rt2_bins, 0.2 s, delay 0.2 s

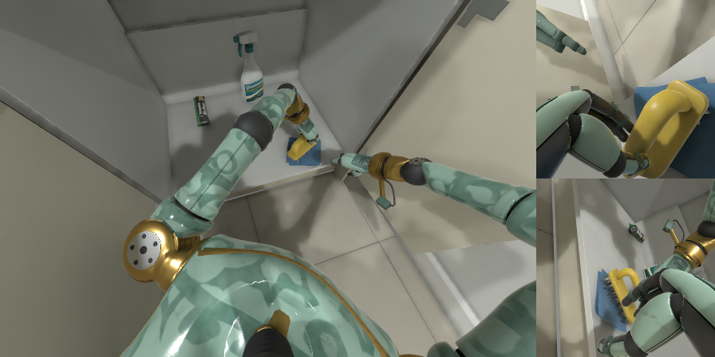R 466 -34 112, 32 10 -94, 10 98 14, 30, tips 13 10 105, 13 69 106, 5 37 62. L 554 112 89, 48 11 -87, 20 95 23, 25, tips 12 -17 105, 17 -55 105, 3 -54 105. Camera 112 30 577, 42 22 -88, 47 -89 0

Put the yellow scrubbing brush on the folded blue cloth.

0 128 128 128 128 128 128 159 128 128 128 128 128 128 128 128 128 128 129 132 128 128 128 65 128 128 128 128 125 128 128 122 128
